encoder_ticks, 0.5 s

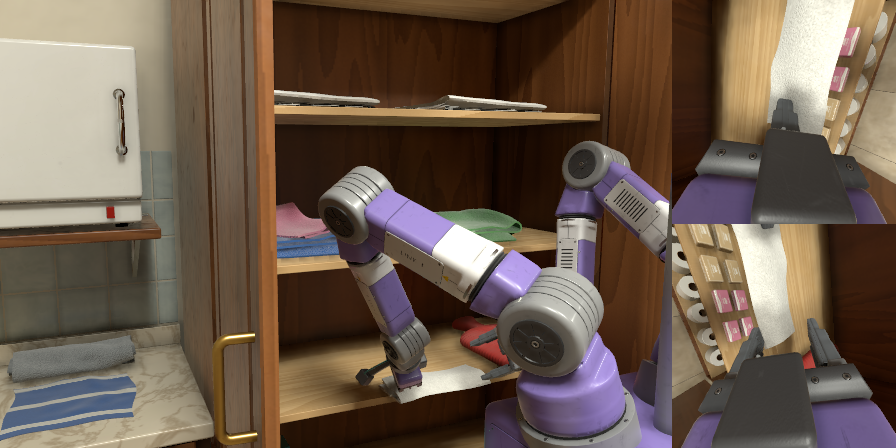R joints -14 51 -7 142 -4 -64 -94, 439 -35 846, 77 33 -55, 58 0 81, 64. L joints 28 48 15 128 -15 -33 -112, 492 137 808, 67 -34 -66, -70 0 -71, 0. Torso joints 195. Camera -538 715 1299, 92 -38 -13, -38 -92 0
1894,2628,1964,3668,2002,1317,974,64,2365,2594,2221,3501,1876,1670,770,0,195

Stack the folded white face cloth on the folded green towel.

1931,2843,1933,3552,1948,1074,951,82,2365,2595,2220,3500,1878,1673,770,0,195
